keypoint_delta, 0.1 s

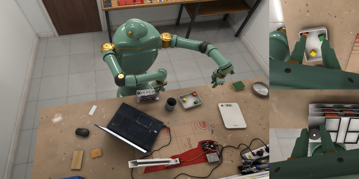R 194 1155 715, 0 100 0, -92 0 -39, 23. L 603 1056 703, 0 100 0, -5 0 -100, 31. Base. Camera 2036, 0 85 53, 100 0 0

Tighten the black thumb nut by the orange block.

R498501501480499482519499519 L499500500 B500500500
